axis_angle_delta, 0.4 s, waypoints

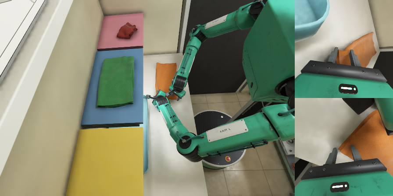R 438 -102 15, 7 -5 -100, 79 -61 8, 46. L 580 -107 30, 27 -71 -65, -47 -68 56, 39. Base. Camera 505 492 1027, 12 -49 -86, -99 -11 -8

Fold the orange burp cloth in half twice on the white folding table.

right position: 0.0 -0.1 -0.1; rotation: -0.93 -0.37 -0.01 0.4; gripper: 4.6
left position: 0.2 -0.2 0.2; gripper: 4.2
base: 0.0 0.0 0.0
